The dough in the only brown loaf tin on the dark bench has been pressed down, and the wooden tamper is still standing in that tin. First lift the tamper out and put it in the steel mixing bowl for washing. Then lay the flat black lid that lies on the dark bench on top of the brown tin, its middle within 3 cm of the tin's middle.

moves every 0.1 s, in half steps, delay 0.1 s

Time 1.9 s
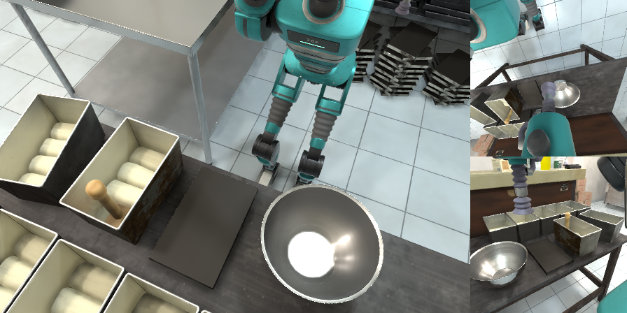C558 R577591392499600499591500459040e519579409

hold
R491504492500502500500
R478510482499508498500
R458518467496514498500
R439524449496518498500
R427530441495522497500
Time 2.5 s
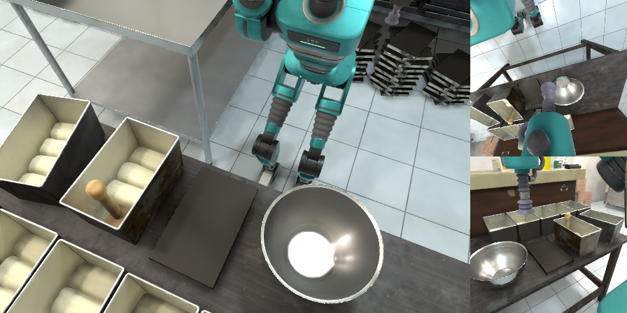C558 R569594384500600497587498450040e510582407

R420532436495526497500
R419532437495526497500
R419532440493524498500
R415532442493524498500
R414532443494524499500
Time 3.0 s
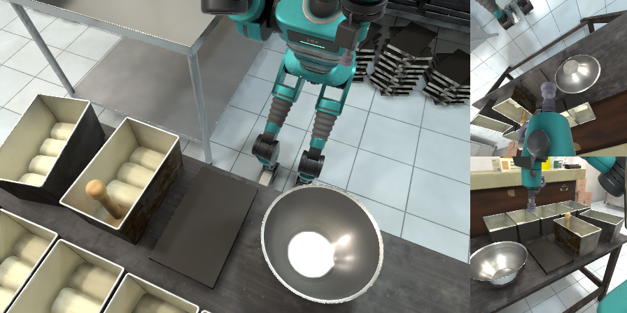C558 R543604366502600490571492430040e491589405

R412532445494524499500
R412530450494522499500e447518514
R410530454493522501500
R408530456493522501500
R405532458493522501500
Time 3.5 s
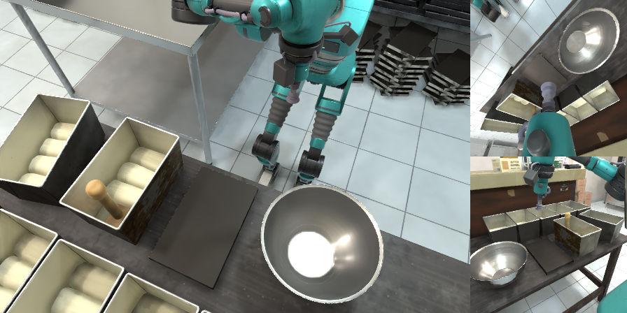C558 R521612353500599485555488418040e477595407

R405530461493522501500
R404528466493522501500
R402528470494522502500
R401530472494522502500
R402528473493522501500
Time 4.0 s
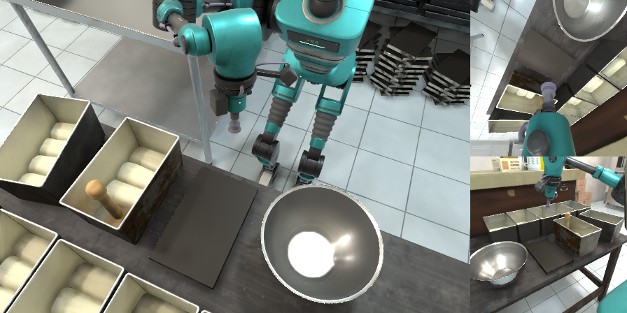C558 R493621344495598480537483409040e466602411

R400528475493522501500
R400528480494522502500
R398528484494522502500
R398530487494522502500
R397532490494520502500
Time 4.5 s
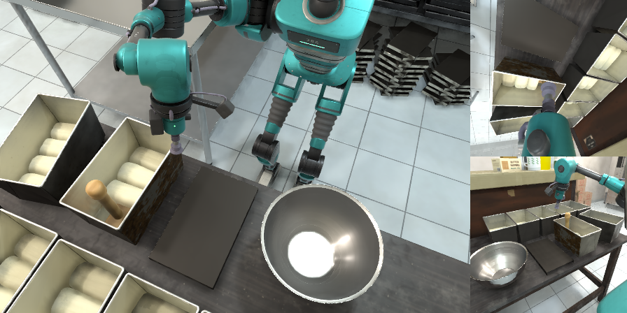C558 R462630338489596476515477404040e460607415

R399532491494520502500
R400530493494522502500
R399532496495520504500
R405530496495518504500
R419524498494516502500
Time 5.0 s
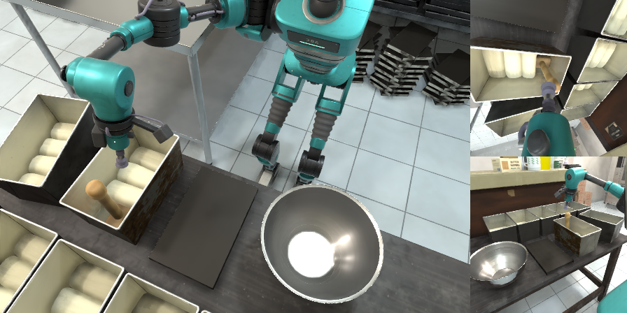C558 R435639337483595474497473404040e457613415

R440518499496512501500
R460512498498508501500
R480506498
R494502499498502501500
R500500500
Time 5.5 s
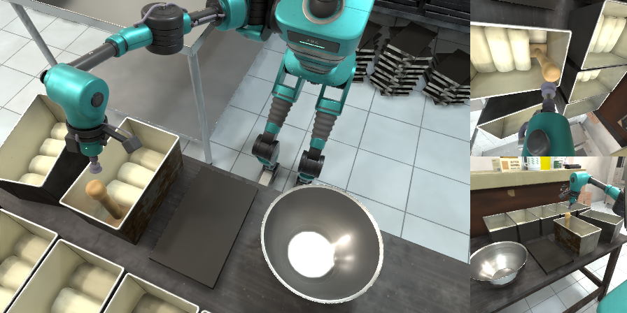C558 R427641337481595473492472404040e459615413

hold
hold
hold
R493512491
R488526482500500500460
R491534482
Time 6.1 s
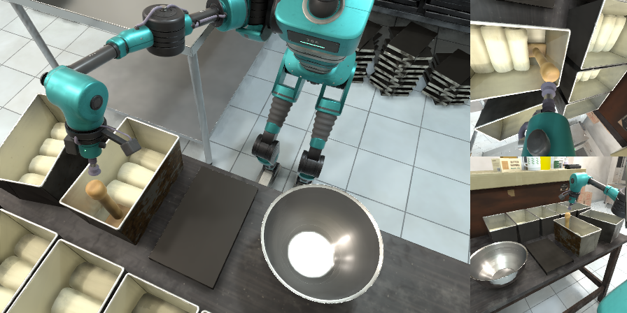C558 R426644335481595473492471405040e461616409

R493534488
R494528492
R495520494
R498510497
hold
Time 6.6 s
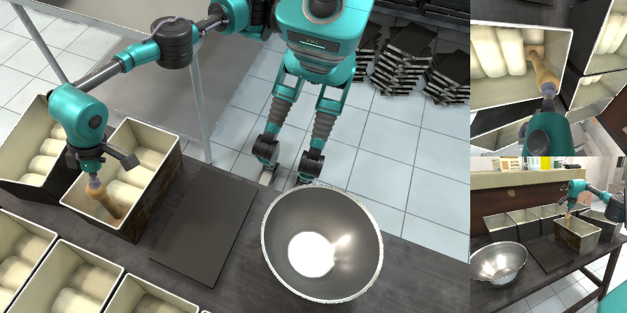C558 R425650333481594473492471405000e464620406

hold
hold
R504498512496500501500
R511494527490500500500
R515494542484498500500
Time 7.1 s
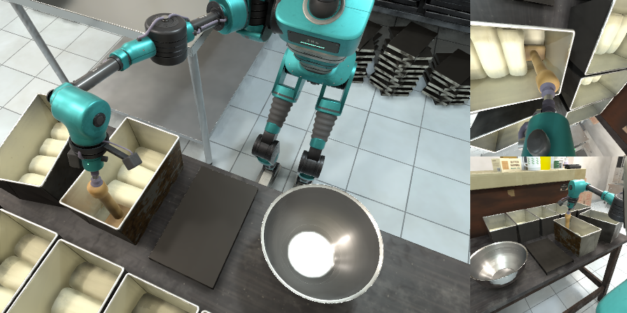C558 R426650336481594470492468405000e456620414

R524498553480498501500e427500604
R527502560477498503500e438498611
R529508562477498506500e451508603
R525512557475500510500
R521514549476500512500
